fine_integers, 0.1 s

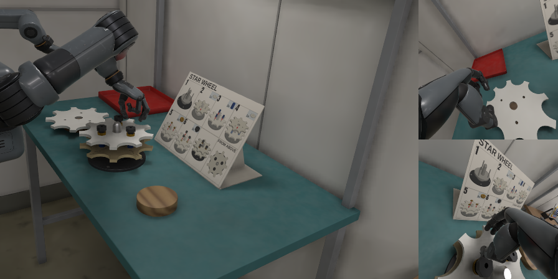R 552 4 999, -1 -1 -100, 70 -71 0, 37, tips 15 23 123, 26 77 125, 6 77 124, -13 40 67. L 467 335 1065, 4 -13 -99, -97 -25 -1, 21, tips 17 -21 107, 26 -72 109, 6 -44 75, -13 -40 67. Base. Camera -219 -1127 1539, 66 63 -41, 72 -69 9
55198,400,99920,29033,11952,-183,3743,1518,2291,12262,2623,7650,12496,560,7718,12427,-1307,3985,6678,46698,33493,106491,24169,-18735,1748,2083,1726,-2065,10747,2624,-7180,10900,560,-4416,7507,-1310,-4024,6691,0,0,0

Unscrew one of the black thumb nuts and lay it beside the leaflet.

54673,2445,100098,29036,11929,-147,4334,1913,1658,12370,2580,7673,12497,560,7688,12426,-1330,3987,6613,46666,33602,106468,24161,-18729,1764,2061,1725,-2137,10738,2609,-7192,10905,560,-4412,7436,-1291,-4024,6672,7,0,13
